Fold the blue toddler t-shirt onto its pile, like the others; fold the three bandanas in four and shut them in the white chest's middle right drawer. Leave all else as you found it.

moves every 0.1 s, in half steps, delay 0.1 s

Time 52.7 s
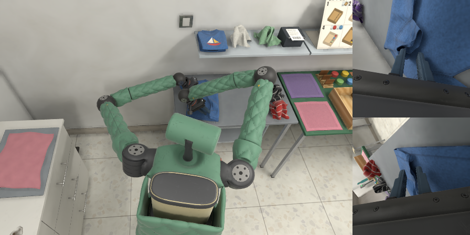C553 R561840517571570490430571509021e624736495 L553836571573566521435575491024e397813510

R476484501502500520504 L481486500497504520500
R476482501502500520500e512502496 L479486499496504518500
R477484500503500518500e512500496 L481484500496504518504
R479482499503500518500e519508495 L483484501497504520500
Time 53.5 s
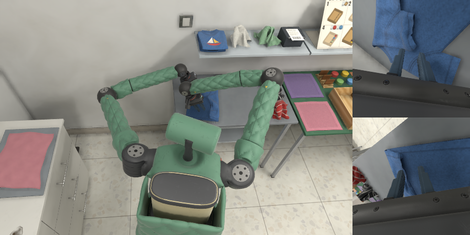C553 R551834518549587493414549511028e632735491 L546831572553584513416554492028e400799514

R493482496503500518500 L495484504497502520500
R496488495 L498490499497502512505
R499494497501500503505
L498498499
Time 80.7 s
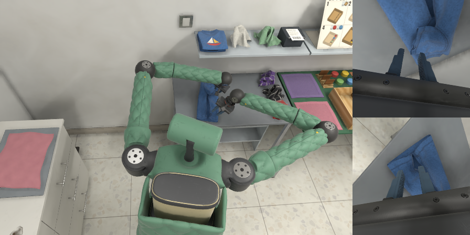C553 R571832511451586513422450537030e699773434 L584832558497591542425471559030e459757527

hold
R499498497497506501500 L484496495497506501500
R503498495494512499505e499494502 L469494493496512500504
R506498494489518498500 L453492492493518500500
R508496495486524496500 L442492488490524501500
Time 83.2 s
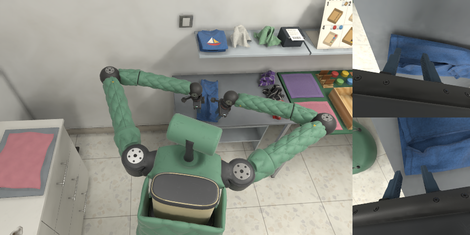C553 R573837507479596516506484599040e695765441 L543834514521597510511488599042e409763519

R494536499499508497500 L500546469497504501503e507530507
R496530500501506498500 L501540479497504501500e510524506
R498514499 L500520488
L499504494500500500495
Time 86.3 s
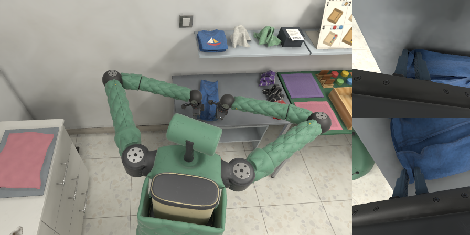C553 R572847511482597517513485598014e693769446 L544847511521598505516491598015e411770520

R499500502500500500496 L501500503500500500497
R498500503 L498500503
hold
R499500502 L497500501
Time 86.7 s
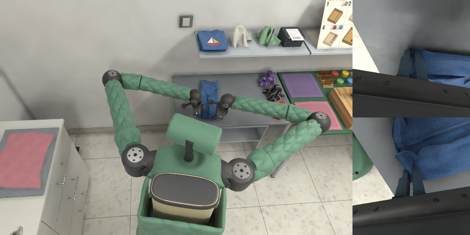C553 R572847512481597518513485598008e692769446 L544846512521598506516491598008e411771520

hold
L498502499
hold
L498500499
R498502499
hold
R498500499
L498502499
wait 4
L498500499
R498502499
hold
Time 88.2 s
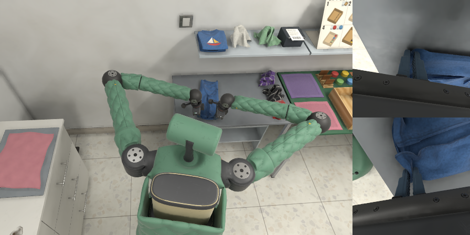C553 R572847512481597518513485598008e692769446 L544847512521598506516491598008e411771520

R498500499 L499502497
hold
L498500499
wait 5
R498502499 L498502499
hold
R498500499
hold
hold
hold
R498502499
hold
R498500499 L498500499
hold
hold
L498502496
hold
L498500499
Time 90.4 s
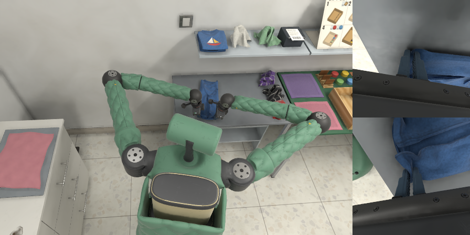C553 R572847512481597518513485598008e692769446 L544847512521598506516491598008e411771520

R498502499
hold
hold
R498500499 L498502499
hold
hold
hold
R498502499
hold
R498500499
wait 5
R497496493506500499500 L496496491506498499500
R497490486510500499500 L495488485510498499500
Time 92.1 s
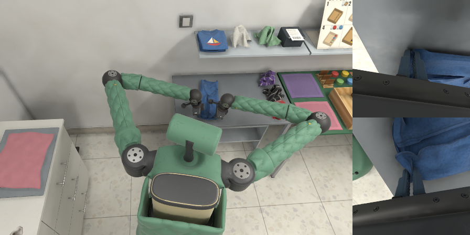C553 R572847512481597518513484598008e692769446 L544846512521598506516490598008e411771520

R498482477515500498500 L494480475515500498500
R498474473518502497500 L495472471520500498500
R496472469519502495500 L492470467521500496495
R493472470518500497500 L492472467520500498500
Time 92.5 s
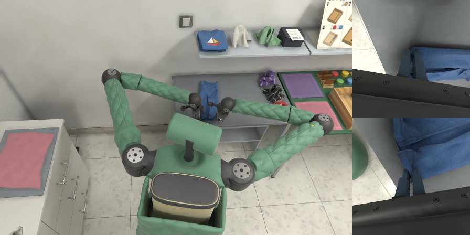C553 R572844507483594529514473595007e695769443 L543843507523596518515478596007e411768520

R492474467517500496500 L493474465517500499500
R493474465515500498500 L496474465515500498500
R493472465515500498500e506492487 L495474466515500498500e508482502
R494472468515500498500 L494472468515500498500
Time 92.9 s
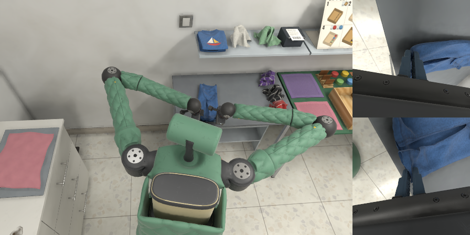C553 R571838501485590541513461591007e696768439 L542838500524592530514466593005e412764520

R494478480 L495468471510500499500
L496470476
L497480486
hold
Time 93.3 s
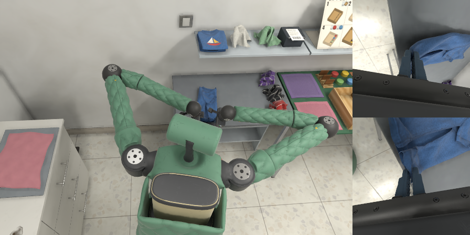C553 R570835497486588546513456589007e697766437 L541833495525590536514460591005e414759520

hold
hold
R499496497 L497496498
R498490499 L497490501
R499476502497500501500 L500480504496500500500
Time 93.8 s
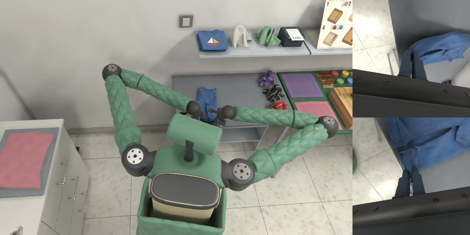C553 R570835497486588545513456589007e697766437 L541832494525590535514461591005e414758520

R500460507493500500500 L502470513491500499500
R501446514487500502500 L502458523488500500500
R501442522485500502500e492466505 L503454530486500501500
R503448525485498502500 L503458533486502501500
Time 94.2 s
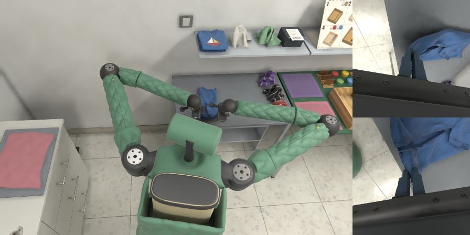C553 R571826500485591539513463592007e697763437 L542825498525593529514467593005e411756518

R503456530487498502500 L504464535488502500500e490492494
R502466534490500501500 L504472540490500501500e495494497
R503472544493500500500 L504474547493500500500e494500499
R504478551 L505478550496500500500
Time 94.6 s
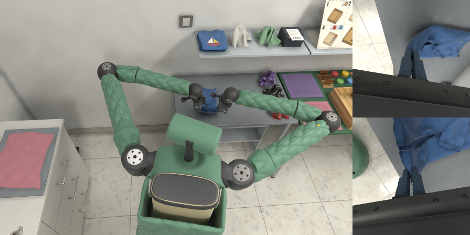C553 R572818507483594531513471595007e695757438 L543818507524595520515476596005e409753517

R503482556497500501500 L504482554497500501500
R504486559497500501500 L505486557497500501500
R505492557497500501500 L505492557497500501500
R504498554e481500531 L504500554497500501500e509512505
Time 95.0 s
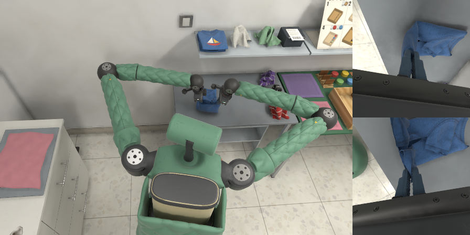C553 R573815520483594528513474596007e693756443 L545815519524596517515479597005e408753517

R504508551498500499500e481502531 L504508551498500499500e510516506
R504518551497502501500e482512533 L503518549498500499500e512522507
R504526551497500501500e482518533 L505526550497500501500
R502528550497500501500 L506526551497500501500
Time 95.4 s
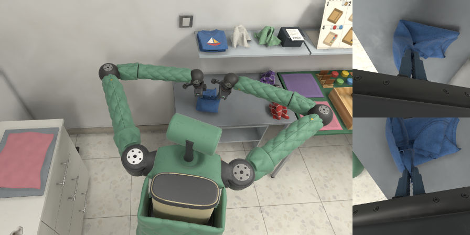C553 R574818532482595526513477596007e689756448 L546818531523596515516481597005e410756518

R503528549496500500500 L505528550496498500500
R504528547490500501500 L501526548490498501500
R501518536490500501500 L501518536488500500500
R499506516494500501500 L499506516
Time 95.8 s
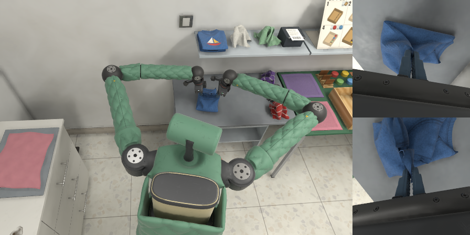C553 R576825542482596520513482598007e686760455 L547824542522597509515487598005e413761520

hold
hold
hold
L498500499499500502500
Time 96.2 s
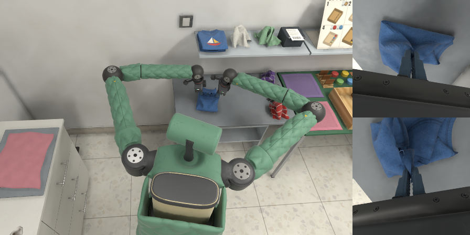C553 R576825543481596519513484598007e685760456 L547824543523597508515488598005e413762520

hold
R497498501
R497498501
hold
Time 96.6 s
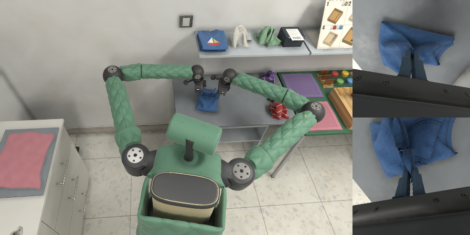C553 R576825544481596519513484598007e684760456 L547825543522597507515489598005e414762520

L499496497
hold
R499498502498500499500 L499498502
R500508519493500500500 L500508519493500500500
R502520539487500502500 L500520538486500501500
R504526547482500503500e464516546 L501526548482500503500e534532514
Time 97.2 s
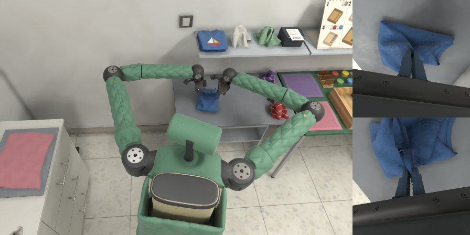C553 R576826546481597516513486598007e683761458 L547825545522597505516491598005e414763521

R501522548480500502500 L501524548479500504500e540528515
R502516546477500502500 L504518547477500502500
R502514546475500503500 L502514546475500503500
R502514546472500504500 L502516546472500504500
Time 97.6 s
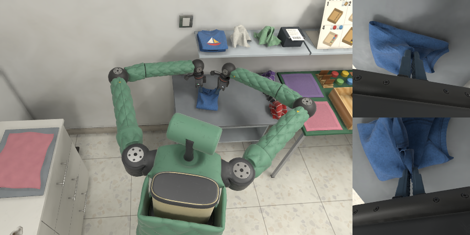C553 R577832556479598501513502599007e676764467 L549830556520598490516507598005e421769523

R502516546470500503500 L504516547472500504500
R503518544470500503500 L504518543472498504500
R505518538470500503500 L505516538469498504500
R502514527476502504500 L504516528475500503500e565530512
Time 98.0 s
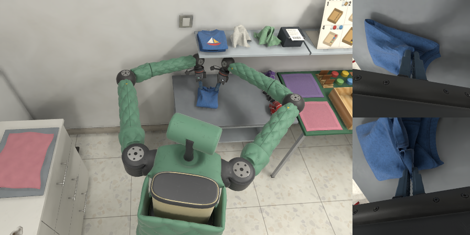C553 R578836567476595479513524596007e666769478 L550833566517594469515529595005e432776526

R500510519482500503500 L503510518482500503500
L499502506
R499496502498500499500 L497498501
hold
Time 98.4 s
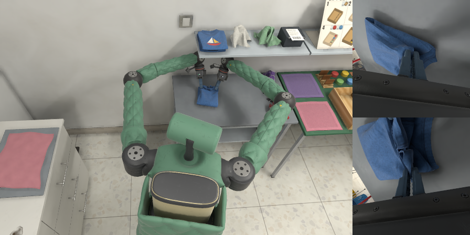C553 R579839571474590466512538592007e659772484 L551835571515588456514542589005e440779527

hold
hold
R498498499502500501505 L500498500500502500514
R499494502504502500511 L501496503503502499500
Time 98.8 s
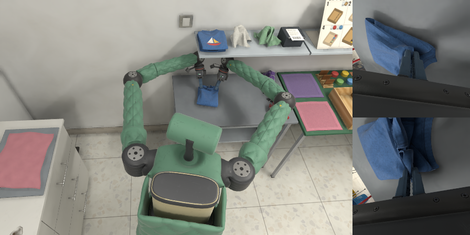C553 R579838571474591467513538592007e659772484 L551835571515589456514542590005e440779527

R502494508510502499500 L502494513510500499500
R501494517515500498503 L501494522515500498506
R502494527521500496500 L502494527521500496500
R502492534524500496500 L503494533523500498500
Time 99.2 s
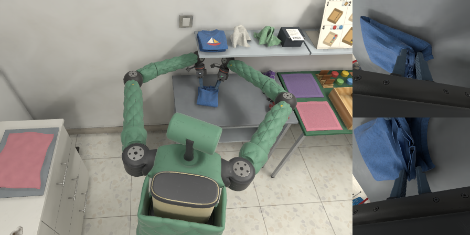C553 R579838574474593473513531594021e660772483 L551835574515591462515536592020e440778528

R505490534523500498500 L502490534523500498500
R504486531523500498503e491494506 L503486533524500496504e511492502
R502484523521500496500 L502484523521500496500e503492499
R500480512521500496504e501494498 L500480512521500496504e502490501
